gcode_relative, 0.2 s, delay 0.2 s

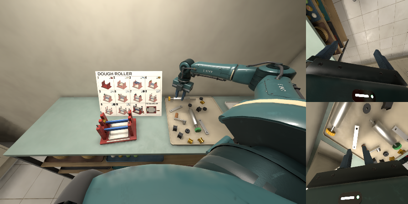R 444 -452 131, 0 0 -100, -94 -35 0, 31. L 275 419 253, 0 0 -100, -50 87 0, 110. Base. Head -31 43. Camera 100 -43 564, 62 -38 -69, -52 -86 0

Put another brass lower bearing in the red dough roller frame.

T1 G91 G1 X-10.4 Y-51.9 Z-11.5 A0.2 B0.1 C-5.4 S31.5
